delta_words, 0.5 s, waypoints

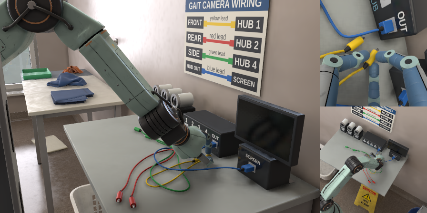R 134 391 798, 54 63 55, 84 -39 -38, 13, tips 0 -16 145, 10 6 145, -12 8 145. Base. Camera 427, 0 29 96, 100 0 0

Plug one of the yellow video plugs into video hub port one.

R left 6 up 22 away 2 tipnear 1 cw 2 tipleft 1 close 1t500501499i500500500m501499500 B500500500
